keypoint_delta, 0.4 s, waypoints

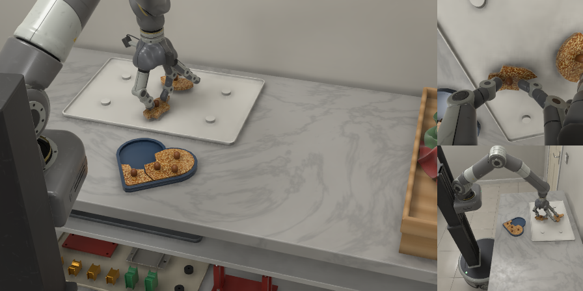R -179 1012 1599, -1 100 0, 65 0 76, 29, tips 0 -27 176, 30 124 157, 0 25 178, -30 122 159. Base. Camera 1920, -1 59 81, 100 2 0

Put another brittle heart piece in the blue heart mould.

R499501501505499504496499494t500506500i500500500m500496500r500504497 B500500500
